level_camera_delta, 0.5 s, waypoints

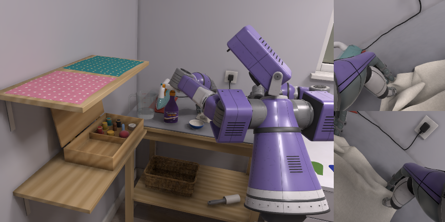R 496 660 1502, 0 100 0, -11 0 99, 16, tips 15 29 125, 21 60 126, 4 61 126, -12 60 122. L 262 660 1547, 0 100 0, 18 0 -98, 16, tips 15 -28 125, 21 -58 126, 4 -60 125, -13 -57 122. Base. Camera 676, 2 40 92, 100 -6 0

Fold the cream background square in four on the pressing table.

R500503501500500500484t500512499i500489499m500490499r500490500 L500503500500500500484t500487499i500511499m500510500r500510499 B500500500
